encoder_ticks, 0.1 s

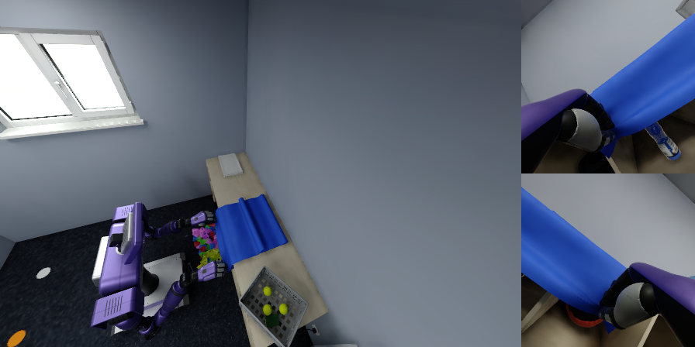R joints 14 8 -22 137 -27 -54 26, 767 -219 661, 72 -1 -69, 69 0 72, 3, tips 27 70 218, 38 99 221, 7 100 218, -22 92 213, -48 95 191. L joints 13 11 -15 138 -19 -52 24, 768 270 659, 72 0 -70, -70 -1 -72, 1, tips 27 -83 215, 37 -112 219, 7 -108 220, -22 -106 213, -48 -109 191. Torso joints 152. Camera 765 -797 2450, 31 64 -70, 93 -37 8
2212,2141,1803,3603,1745,1432,2344,3,27,70,218,38,99,221,7,100,218,-22,92,213,-48,95,191,2194,2175,1876,3617,1831,1454,2321,1,27,-83,215,37,-112,219,7,-108,220,-22,-106,213,-48,-109,191,152

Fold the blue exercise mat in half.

2208,2176,1788,3565,1689,1495,2432,0,29,99,207,36,77,213,7,94,216,-22,92,213,-48,95,191,2180,2200,1866,3577,1773,1536,2397,0,30,-102,207,36,-100,216,7,-100,216,-22,-106,213,-48,-109,191,152
